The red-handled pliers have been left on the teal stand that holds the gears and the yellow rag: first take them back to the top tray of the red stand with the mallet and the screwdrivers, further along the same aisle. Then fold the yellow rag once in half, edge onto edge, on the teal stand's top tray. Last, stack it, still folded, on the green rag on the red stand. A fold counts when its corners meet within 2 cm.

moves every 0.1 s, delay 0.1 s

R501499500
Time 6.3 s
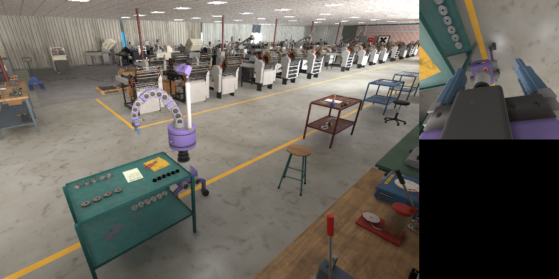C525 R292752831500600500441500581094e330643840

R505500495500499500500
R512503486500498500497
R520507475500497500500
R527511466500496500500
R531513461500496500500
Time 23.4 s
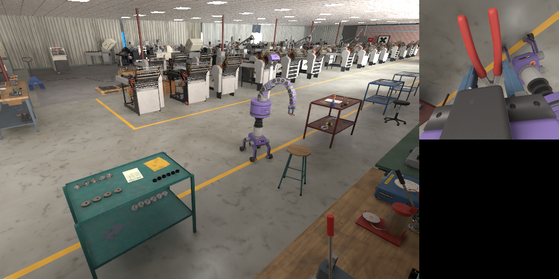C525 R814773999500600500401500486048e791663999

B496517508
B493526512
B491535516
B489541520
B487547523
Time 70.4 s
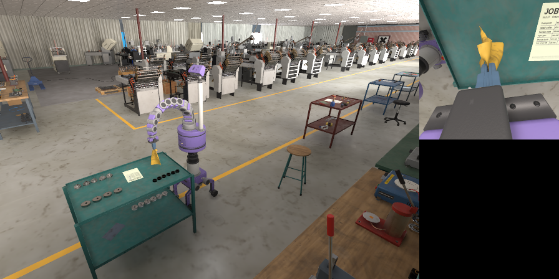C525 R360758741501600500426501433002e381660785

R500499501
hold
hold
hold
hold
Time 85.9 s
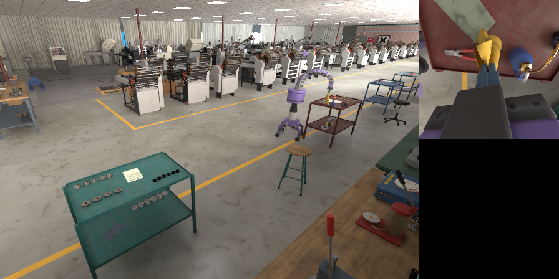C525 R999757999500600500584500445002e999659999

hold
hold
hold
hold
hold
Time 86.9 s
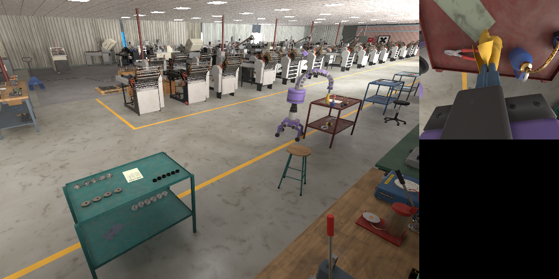C525 R999757999500600500584500445002e999659999

hold
hold
hold
hold
hold
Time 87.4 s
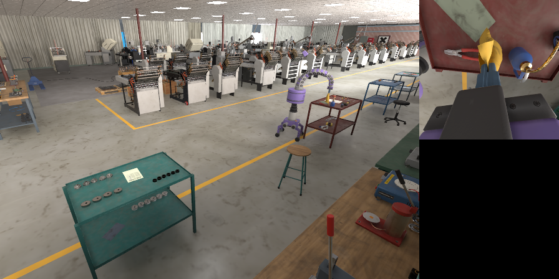C525 R999757999500600500584500445002e999659999

hold
hold
hold
hold
hold
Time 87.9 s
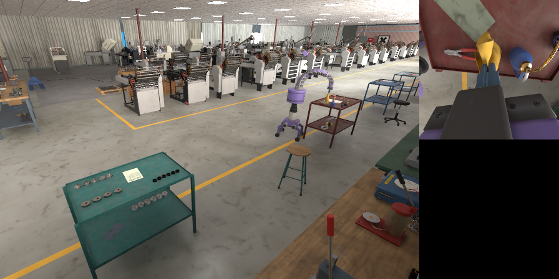C525 R999757999500600500584500445002e999659999

hold
hold
hold
hold
hold
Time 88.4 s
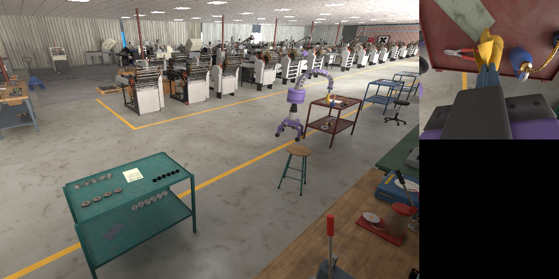C525 R999757999500600500584500445002e999659999

hold
hold
hold
hold
hold
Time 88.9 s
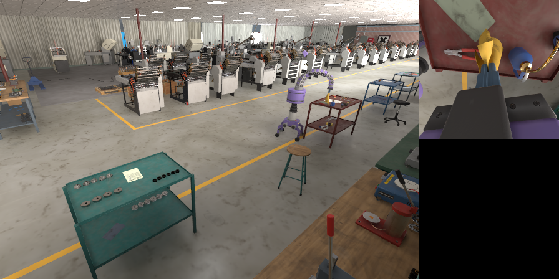C525 R999757999500600500584500445002e999659999

hold
hold
hold
hold
hold
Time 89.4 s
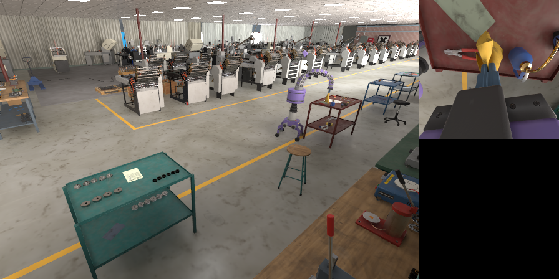C525 R999757999500600500584500445002e999659999

hold
hold
hold
hold
hold
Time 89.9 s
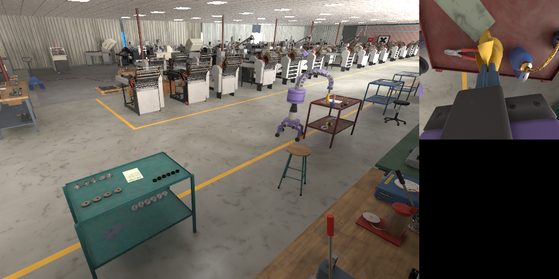C525 R999757999500600500584500445002e999659999

hold
hold
hold
hold
hold
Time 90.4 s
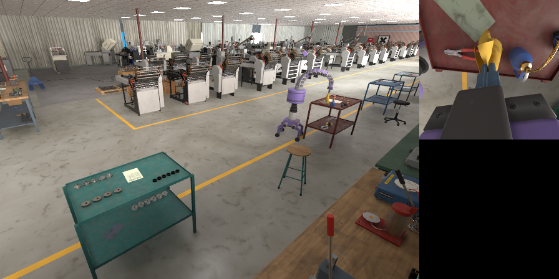C525 R999757999500600500584500445002e999659999

hold
hold
hold
hold
hold
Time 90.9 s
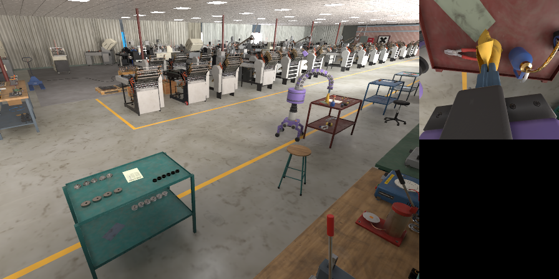C525 R999757999500600500584500445002e999659999

hold
hold
hold
hold
hold
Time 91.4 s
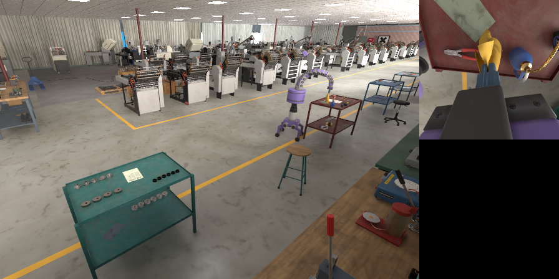C525 R999757999500600500584500445002e999659999

hold
hold
hold
hold
hold
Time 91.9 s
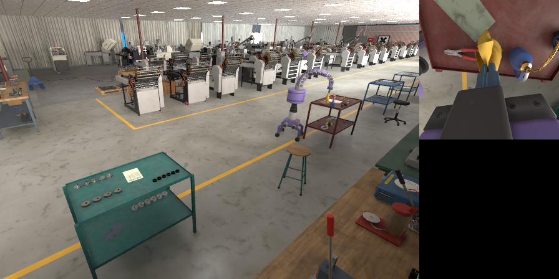C525 R999757999500600500584500445002e999659999

hold
hold
hold
hold
hold
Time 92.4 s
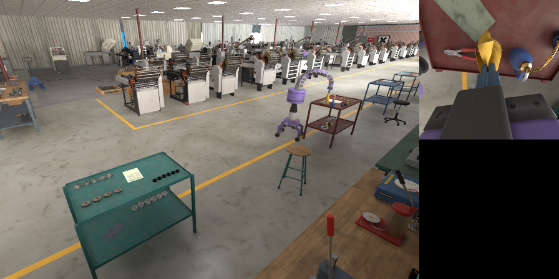C525 R999757999500600500584500445002e999659999

hold
hold
hold
hold
R499497500
R499489500
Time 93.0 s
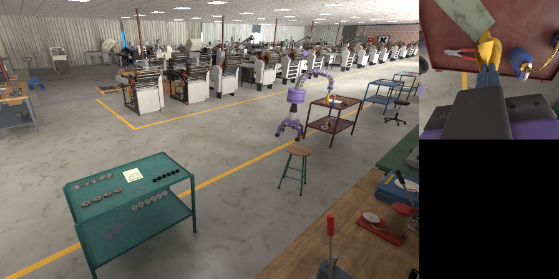C525 R999757999500600500584500445002e999659999

R498480500
R498472500
R499469500
R499473500
R498481500
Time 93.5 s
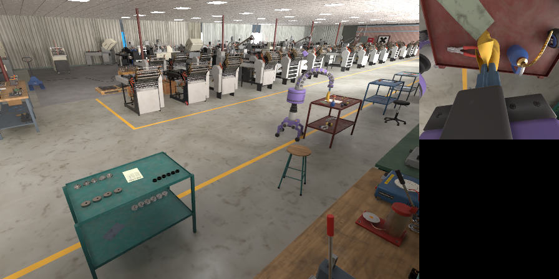C525 R999747999501600500584500445002e999653999

R499491499
R499497499
hold
hold
hold
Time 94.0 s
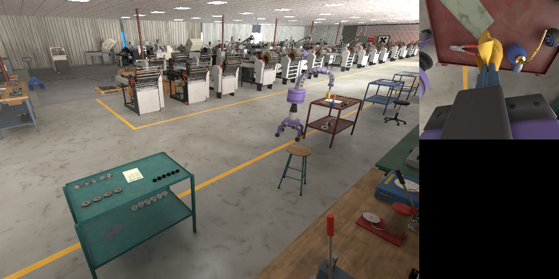C525 R999742999500600501584500445002e999650999

hold
R498498499
hold
R498499499
R498499499
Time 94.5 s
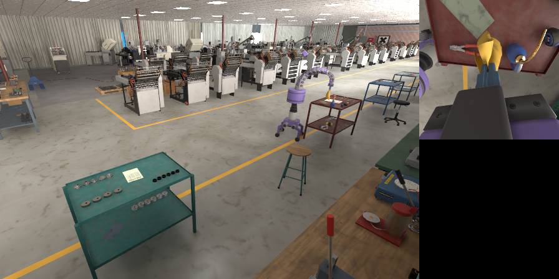C525 R999742999500600501584500445002e999650999

hold
hold
B500499500
B500496499
B500489496
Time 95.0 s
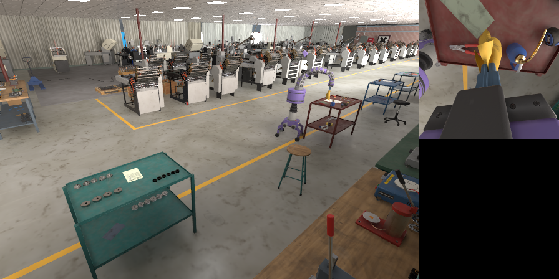C525 R999742999500600501584500445002e999650999

B499479492
B498470489
B498462486
B498455483
B497448480
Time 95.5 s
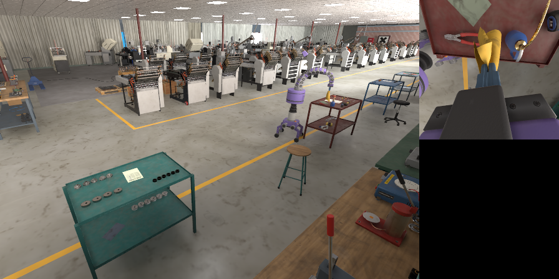C525 R999742999500600500582500442002e999650999

B497443478
B497438477
B496434475
B495432474
B496430473
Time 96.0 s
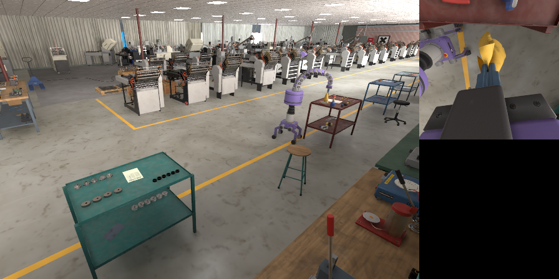C525 R999742999500600501577500436002e999650999

B496429473
B496430473
B496432474
B496435475
B496439477
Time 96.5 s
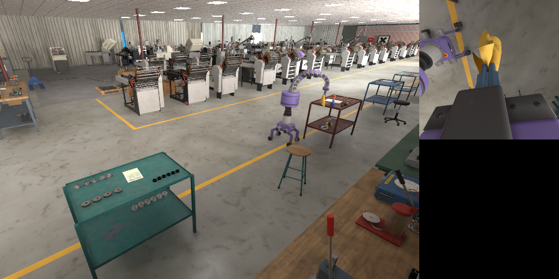C525 R999742999501600501570500429002e969650999

B497444479
B497450481
B498457483
B498465486
B499473490
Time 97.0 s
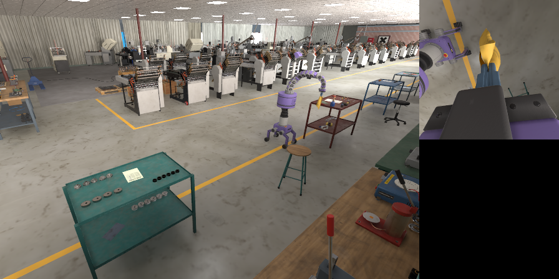C525 R988742999501600501565500424002e943650999

B499482493
B500491496
B500495498
B502492497
B505483494
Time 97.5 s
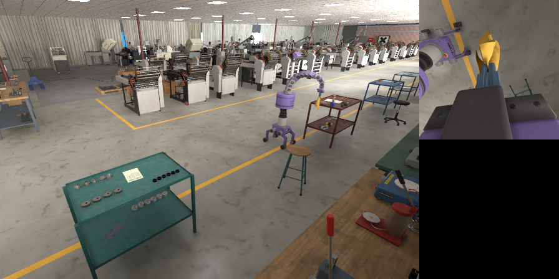C525 R979742999501600501563500422002e935650999

B507474491
B509465488
B511457485
B512451482
B514446479
